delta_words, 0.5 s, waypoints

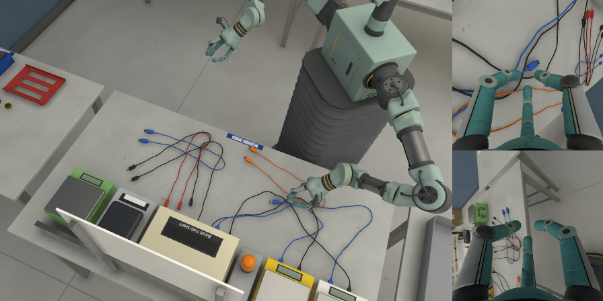R -9 1145 1180, -70 67 -24, 63 74 22, 27, tips 0 -21 146, 19 11 147, -18 11 147. L 324 1304 585, -64 76 -5, -76 -65 -7, 27, tips 0 21 147, 18 -11 146, -18 -11 147. Base. Camera 1369, 4 85 52, 100 -5 0

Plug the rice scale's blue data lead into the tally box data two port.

R right 0 tipaway 0 L right 6 down 9 away 4 cw 3 tipleft 5 close 1t500500500i500500500m500500500 B500500500
